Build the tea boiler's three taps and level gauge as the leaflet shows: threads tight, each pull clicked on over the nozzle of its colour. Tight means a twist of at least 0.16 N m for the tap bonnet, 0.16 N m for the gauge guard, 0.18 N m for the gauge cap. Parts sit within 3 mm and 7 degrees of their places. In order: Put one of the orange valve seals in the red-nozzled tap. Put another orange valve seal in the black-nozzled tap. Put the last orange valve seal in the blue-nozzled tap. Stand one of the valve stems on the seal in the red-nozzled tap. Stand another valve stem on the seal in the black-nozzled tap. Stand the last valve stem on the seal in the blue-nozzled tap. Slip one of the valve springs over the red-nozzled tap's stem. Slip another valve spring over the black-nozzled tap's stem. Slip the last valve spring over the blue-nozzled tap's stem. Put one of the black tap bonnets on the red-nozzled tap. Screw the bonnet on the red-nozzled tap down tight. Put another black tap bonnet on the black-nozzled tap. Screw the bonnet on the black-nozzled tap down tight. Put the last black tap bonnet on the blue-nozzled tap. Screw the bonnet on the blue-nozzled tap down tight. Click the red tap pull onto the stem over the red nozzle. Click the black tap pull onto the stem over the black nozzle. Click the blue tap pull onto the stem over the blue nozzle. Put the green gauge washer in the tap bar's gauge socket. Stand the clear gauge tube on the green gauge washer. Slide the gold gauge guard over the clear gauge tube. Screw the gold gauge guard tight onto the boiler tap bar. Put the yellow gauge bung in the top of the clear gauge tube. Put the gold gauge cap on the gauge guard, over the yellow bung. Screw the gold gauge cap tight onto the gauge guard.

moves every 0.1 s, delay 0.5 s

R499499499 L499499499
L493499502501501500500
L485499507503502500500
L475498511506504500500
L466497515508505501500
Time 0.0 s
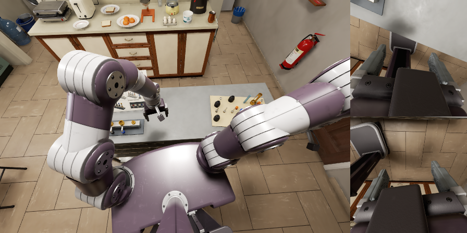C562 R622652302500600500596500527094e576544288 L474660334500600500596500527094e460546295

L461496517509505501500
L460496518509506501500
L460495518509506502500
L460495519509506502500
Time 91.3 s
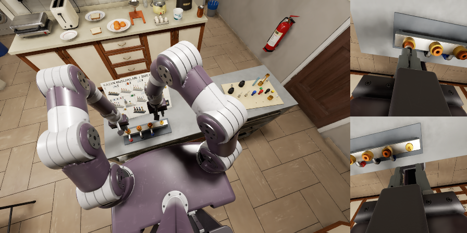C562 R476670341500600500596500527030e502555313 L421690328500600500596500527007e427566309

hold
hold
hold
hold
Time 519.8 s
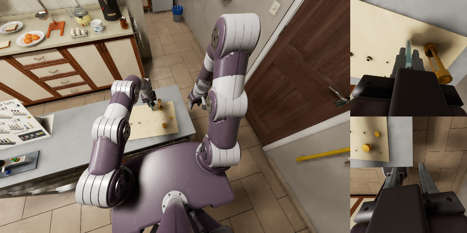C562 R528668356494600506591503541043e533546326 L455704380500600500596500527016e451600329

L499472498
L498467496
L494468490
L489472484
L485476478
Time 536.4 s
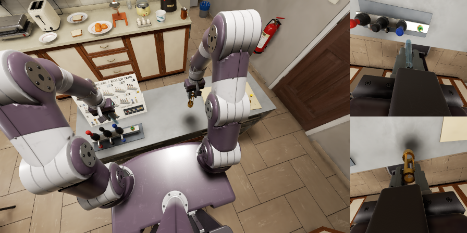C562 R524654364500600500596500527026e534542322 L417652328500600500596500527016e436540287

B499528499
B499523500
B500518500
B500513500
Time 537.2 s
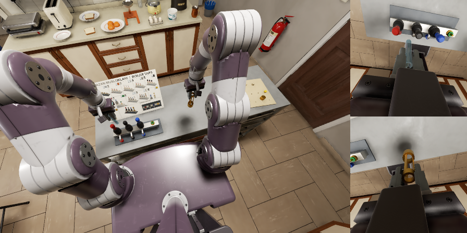C562 R524654364500600500596500527026e532542321 L417652328500600500596500527016e434540287

L509499502
L516500505
L524500507
L530500509
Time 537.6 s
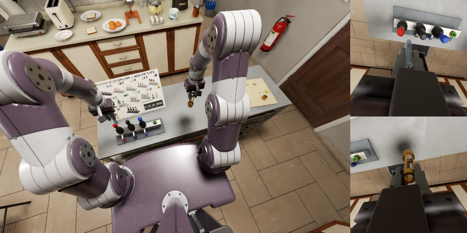C562 R524654364500600500596500527026e531542321 L417652328500600500596500526016e433540286

L533500511
L533500511
L533500511
L532500511
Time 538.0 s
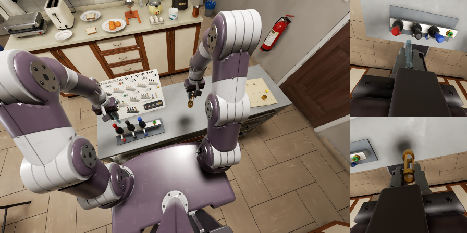C562 R524654364500600500596500527026e530542321 L422652330500600500596500527016e434540287

L532500512
L532500512
L533500511501499499500
L532501510
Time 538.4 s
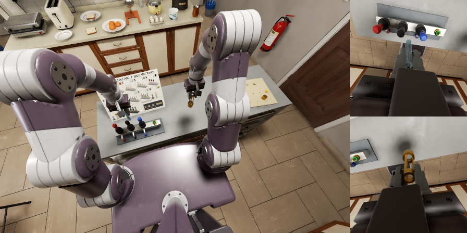C562 R524654363500600500596500527026e530542320 L436652334499600500596501527016e440541290

L529504510
L524509509500500500500
L517517506
L510525503
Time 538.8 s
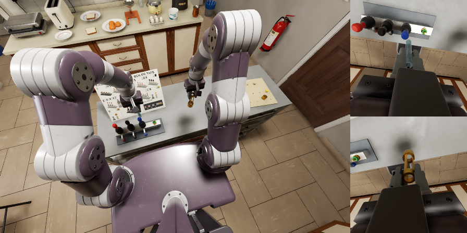C562 R524654363500600500596500527026e530542320 L450653340499600500596501527016e447543293

L505530501
L502532500
L501526499
L501517499
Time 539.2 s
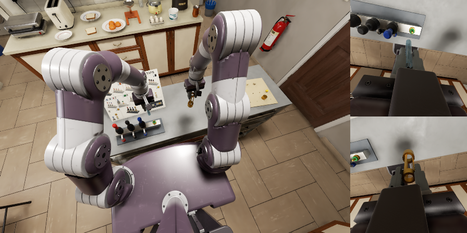C562 R524654363500600500596500527026e530542321 L462656344499600500596501528016e453546297

L500508499
hold
hold
hold
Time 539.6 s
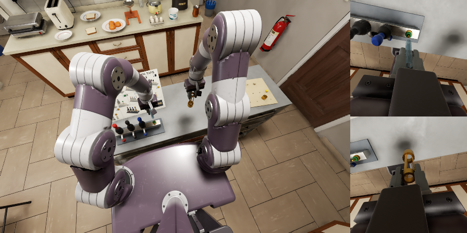C562 R524654363500600500596500527026e530542320 L464669345499600499596501528016e456554305

hold
L499499499
hold
L499499499
hold
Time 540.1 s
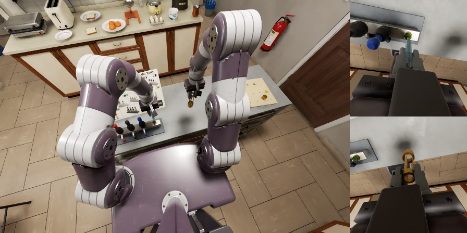C562 R524654363500600500596500527026e530542320 L464672345499600500596501528016e457557307

hold
L499502498
L499506498
L499509498
L499510498501500499500
L499508498
L499506498
L499503498500500500500
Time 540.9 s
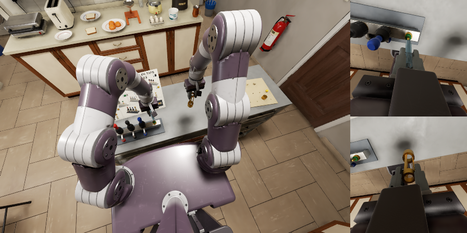C562 R524654363500600500596500527026e530542320 L464673345499600500596501528016e457557307

hold
hold
hold
hold
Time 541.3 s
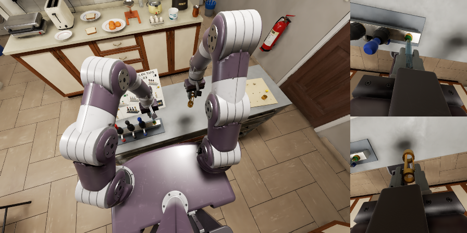C562 R524654363500600500596500527026e530542320 L464678345500600500596500527016e457560309

L500500498
L500501498
L500502498
L500503499
L499503499
L499503499
L500503499500500500500
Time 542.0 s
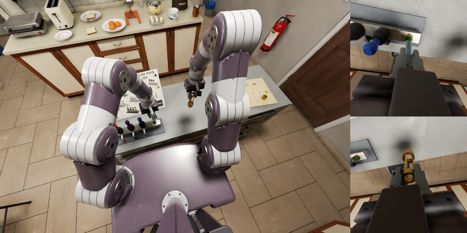C562 R524654363500600500596500527026e530542320 L464678345500600500596500527016e457561310

L500503499
L499503499
L499503499
L500503498
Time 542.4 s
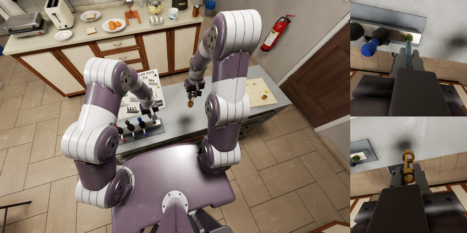C562 R524654363500600500596500527026e530542320 L463680345500600500596500527016e457562310

L500503498
L500503499
L499503499
L499499499
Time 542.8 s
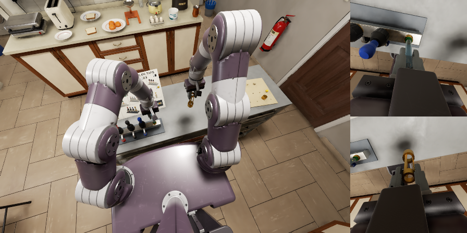C562 R524654363500600500596500527026e530542320 L463682345500600500596500527016e457563311

hold
hold
hold
hold
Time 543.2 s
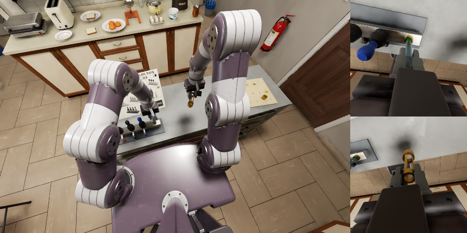C562 R524654363500600500596500527026e530542320 L464683345500600500596500527016e457564312

hold
hold
L499501499
hold
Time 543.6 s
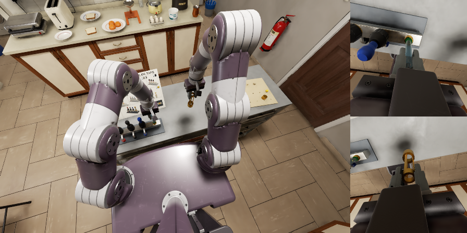C562 R524654363500600500596500527026e530542320 L463683345500600500596500527016e457564312

L499502499
hold
hold
hold
L499501499
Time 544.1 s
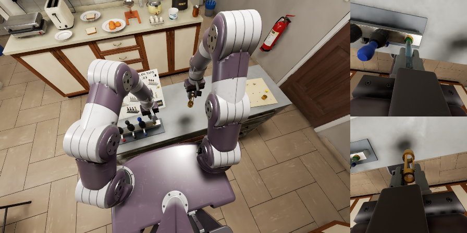C562 R524654363500600500596500527026e530542321 L463683345500600500596500527016e457564312

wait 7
L500500498500500500515
hold
hold
L499499499
L499497499
L499490499
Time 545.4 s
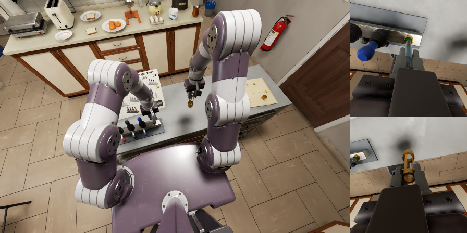C562 R524654364500600500596500527026e530542321 L463683345500600500596500527016e457564312

L499482499
L500472499500500500504
L499466498
L494468497
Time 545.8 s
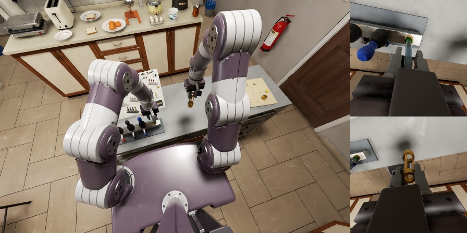C562 R524654363500600500596500527026e530542320 L463683344500600500596500527031e457564312

R498498498 L487474495
R491497496 L477483492
R483495493 L469492489
R474493491 L464496488500500501503
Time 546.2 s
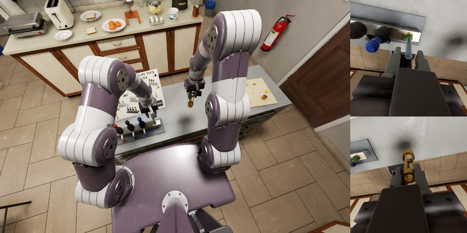C562 R524654363500600500596500527026e530542320 L463674345500600500596500527035e456559308

R468492489 L463497488
R466492487 L463498487500500500497
R466492487 L464498486
R466491488 L464498486
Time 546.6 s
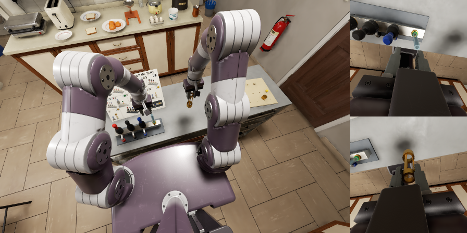C562 R521653363500600500596500527026e529542320 L456664342500600500596500527035e452551302

R467491489 L464497487
R467491488 L465497487
R466492488 L465497487
R466492488 L465497487500500501503
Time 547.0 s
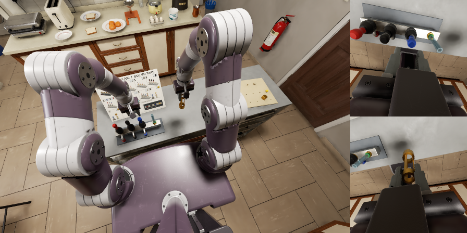C562 R508651358500600500596500527026e523540316 L441663338501600500596499527035e444548299

R466492488 L464497488
R466493488 L464497488
R466495489500499500500 L464497488
R466498490 L464497488499500501503
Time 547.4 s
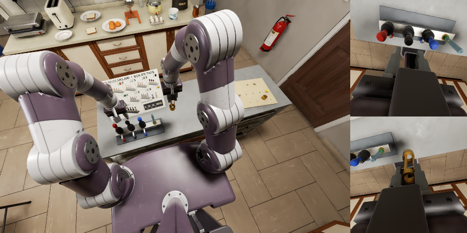C562 R493647353500600500596500527026e517539312 L425662332501600500596499527035e435547295

R467500490500500501500 L465498489
R474501492 L473498491500500501496
R483500495 L482498493
R492499497 L492498496
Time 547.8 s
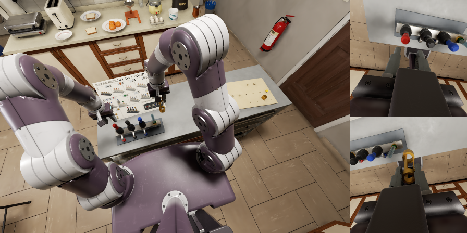C562 R478645349501600500596499527026e511540309 L410661327501600501596499527035e427546292

L499499498
L501499499
hold
hold
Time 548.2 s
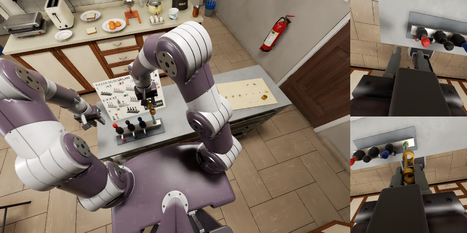C562 R466645345501600500596499527026e504542308 L397660323501600500596499527034e420547289

hold
hold
L502499499
R503499500 L503499499
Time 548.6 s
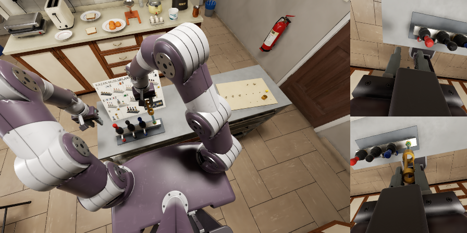C562 R464645345500600500596500527026e503543308 L395660323500600500596500527034e419547289

L504499500
hold
hold
hold
hold
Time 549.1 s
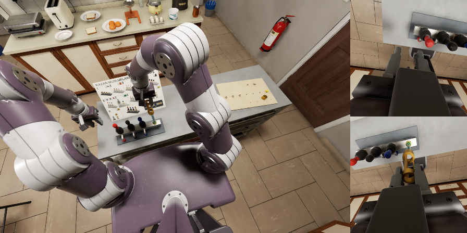C562 R464645345500600500596500527026e503543308 L395660323500600500596500527034e419547289

R501500499
R501501499
R501502499
R501503499
R502504499
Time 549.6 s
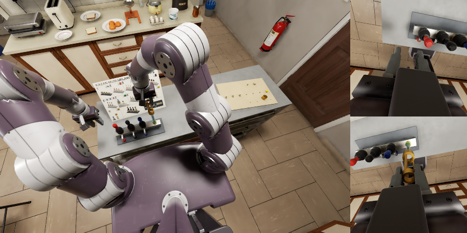C562 R464645345500600500596500527026e503543308 L396660323500600500596500527034e419547289

R502504499
R502504499
R501504499
R501505499
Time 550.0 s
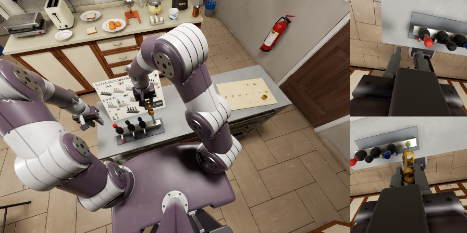C562 R464646345500600500596500527026e502543309 L396660323500600500596500527034e419547289

R501505499
R501504499
R501504499
R502504499
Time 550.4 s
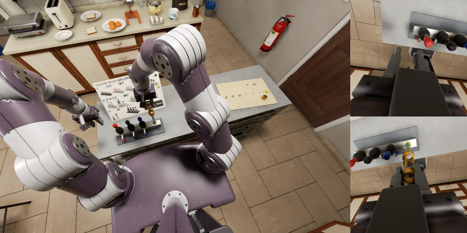C562 R464649345500600500596500527026e502544309 L396660323500600500596500527034e419547289

R502504500
R501504500
R501504499
R501505499
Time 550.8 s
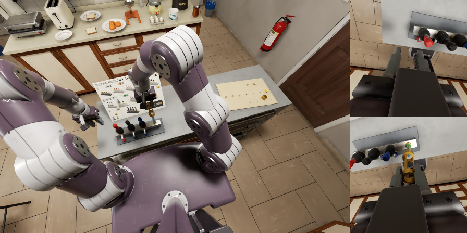C562 R464651345500600500596500527026e501545310 L396660323500600500596500527034e419547289

R501505499
R501504499
R502504499
R502504499
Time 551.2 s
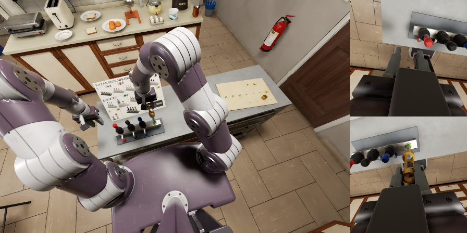C562 R464654345500600500596500527026e500547311 L396660323500600500596500527034e419547289

R502504499
R501505499
R501505499
R501504499
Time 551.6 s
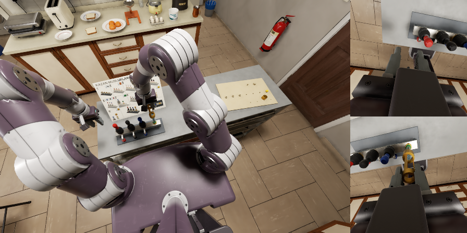C562 R464656345500600500596500527026e499548312 L396660323500600500596500527034e419547289

R501504499
R502504499
R502504499
R501504499
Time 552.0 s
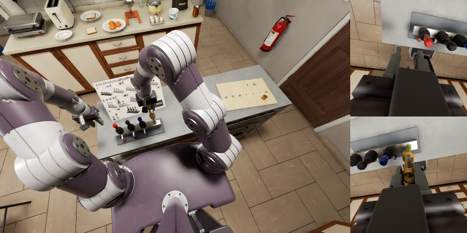C562 R464659345500600500596500527026e498549313 L396660323500600500596500527034e419547289

R501504499
R501504499
R502504499
R502504499
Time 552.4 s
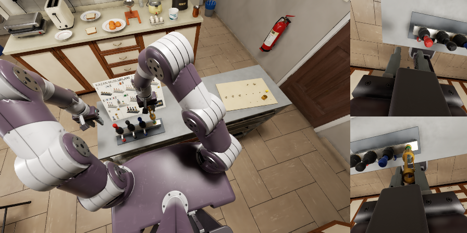C562 R464662345500600500596500527026e497550314 L396660323500600500596500527034e419547289

R501504499
R501504500
R501504500
R501505499
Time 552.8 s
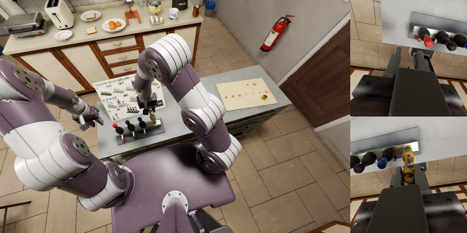C562 R464664345500600500596500527026e496552315 L396660323500600500596500527034e419547289

R501505499
R502504499
R502504499
R501504499
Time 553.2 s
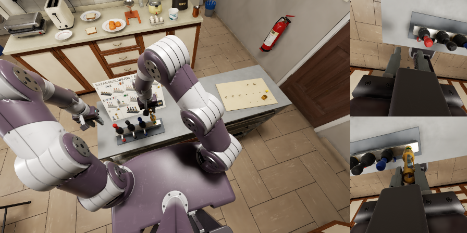C562 R464666345500600500596500527026e495553316 L396660323500600500596500527034e419547289

R501504499
R501505499
R501505499
R501504499
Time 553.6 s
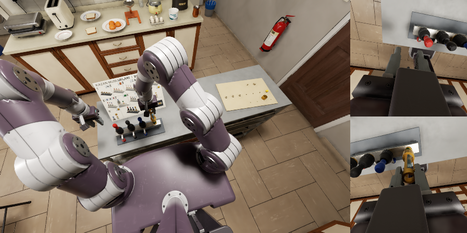C562 R464669345500600500596500527026e494555317 L396660323500600500596500527034e419547289

R502504500
R502504500
R502504500
R501504499
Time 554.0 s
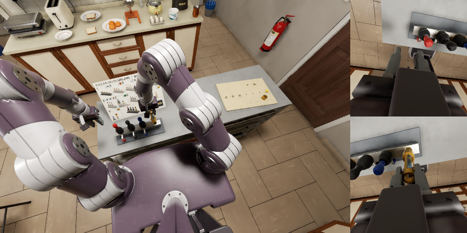C562 R464672345500600500596500527026e493556318 L396660323500600500596500527034e419547289

R501504499
R501504499
R501504499
R502505499
